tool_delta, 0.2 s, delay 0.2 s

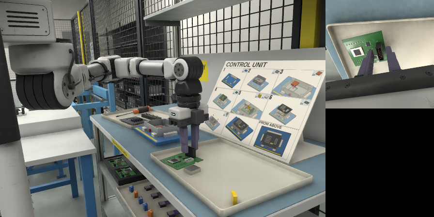R 66 259 697, 0 100 0, 81 0 59, 28. Base. Camera 1145, -1 20 98, 100 5 0

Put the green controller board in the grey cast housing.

R501501504500500501472
